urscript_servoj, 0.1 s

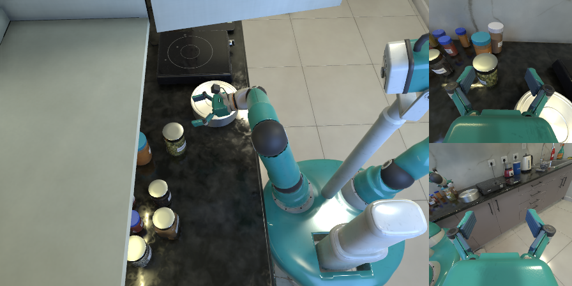R joints 40 12 99 67 90 65, 463 -310 228, 48 88 -7, 86 -48 -14, 96. L joints 9 -10 136 84 -82 126, 291 517 187, 2 94 -34, 100 -2 1, 96. Torso joints 423. Camera -370 465 1094, 50 -2 -86, -4 -100 0
servoj([0.6987, 0.2025, 1.7330, 1.1643, 1.5793, 1.1416]) # right
rq_move(0) # right
servoj([0.1555, -0.1790, 2.3689, 1.4650, -1.4257, 2.1949]) # left
rq_move(0) # left
set_torso([0.423])

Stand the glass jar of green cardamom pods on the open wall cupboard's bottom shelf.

servoj([0.6991, 0.2009, 1.7343, 1.1640, 1.5804, 1.1416]) # right
servoj([0.1734, -0.1172, 2.3500, 1.4979, -1.5350, 2.2774]) # left
